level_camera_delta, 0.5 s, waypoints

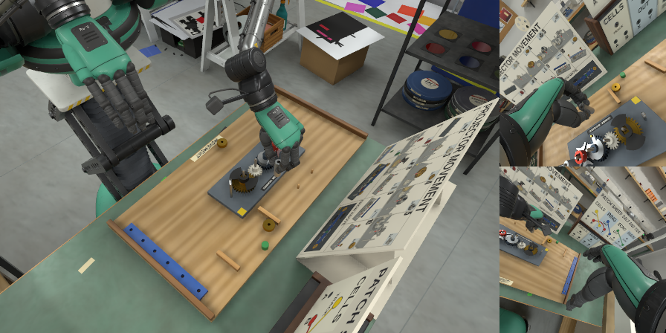R -203 399 447, 0 100 0, 71 0 -70, 96, tips 15 -12 123, 21 106 124, 4 106 125, -13 107 122, -28 104 102. L 67 604 478, 4 100 -3, -71 5 70, 7, tips 16 -36 124, 24 -58 125, 7 -58 125, -10 -42 56, -22 -42 51. Base. Camera 724, 1 79 61, 100 -1 0

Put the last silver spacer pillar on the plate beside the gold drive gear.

R500499501500500500500 L403475477500500501493t501490497i499505498m499505497r500499499l500500499 B500500500
